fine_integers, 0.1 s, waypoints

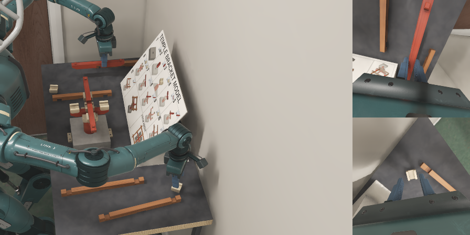R 607 -280 902, 9 -6 -99, -54 -84 0, 42. L 446 295 928, 0 0 -100, 1 100 0, 15. Base. Camera 233 -1152 2200, 24 64 -73, 96 -24 11
60705,-28000,90204,29824,-8720,1545,4170,44601,29510,92764,-120,-31373,53,1548,0,0,0

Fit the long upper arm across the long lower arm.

60696,-28000,90256,29900,-8685,1482,4170,43739,26345,97538,-215,-31456,48,867,65,16,-4
